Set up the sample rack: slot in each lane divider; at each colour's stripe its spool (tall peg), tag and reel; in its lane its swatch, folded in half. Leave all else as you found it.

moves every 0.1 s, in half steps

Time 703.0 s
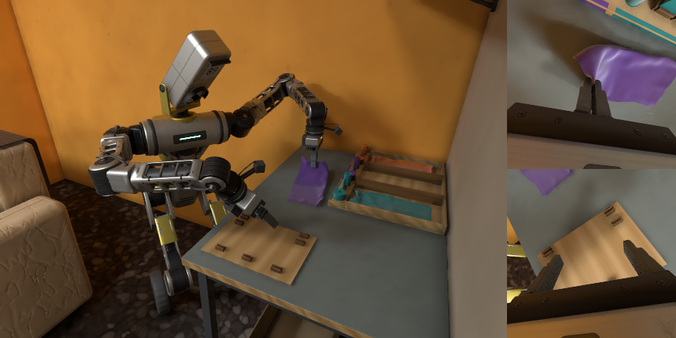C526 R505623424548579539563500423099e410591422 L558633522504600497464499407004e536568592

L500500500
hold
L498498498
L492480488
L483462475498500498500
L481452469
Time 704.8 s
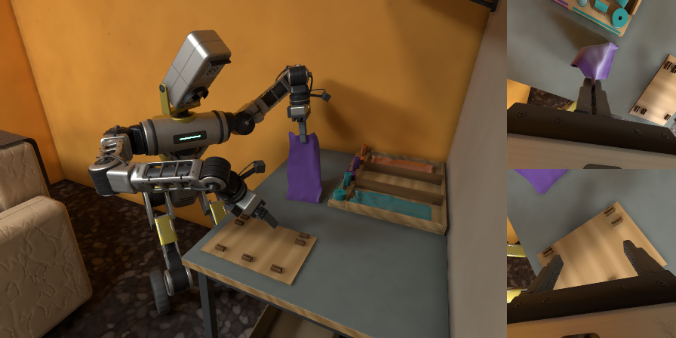C526 R505623424548579539563500423099e410591422 L543598502514599492470496405004e541557577

L488448496494492494500
L486448495494490494500
L490448494494490494500
L498454496492486496500
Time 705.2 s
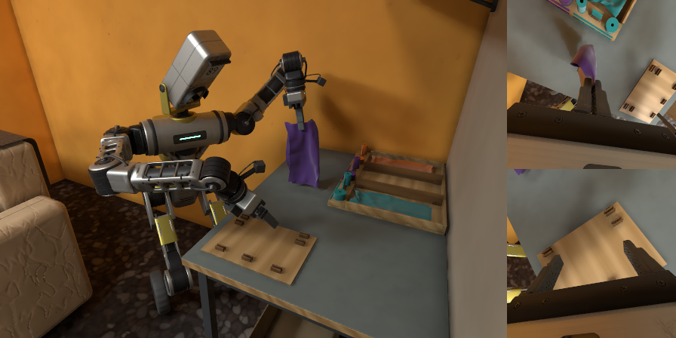C526 R505623424548579539563500423099e410591422 L541587501519597489477494403004e536550577

L506460500490482496500
L512460502490480496500
L514458505490478494500
L514460507490478494500
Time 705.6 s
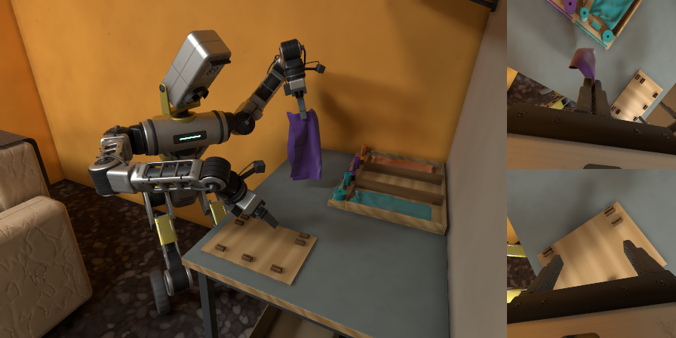C526 R505623424548579539563500423099e410591422 L543578501524596485491487401004e532547578

L512464508492480496500
L508478506494488498500
hold
hold
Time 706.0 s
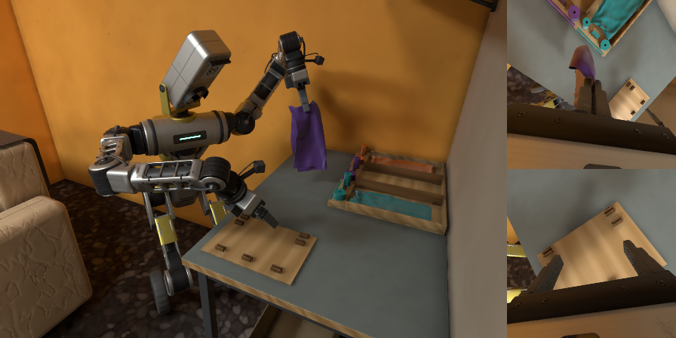C526 R505623424548579539563500423099e410591422 L544573503528595483500483402004e529546579

hold
hold
hold
hold
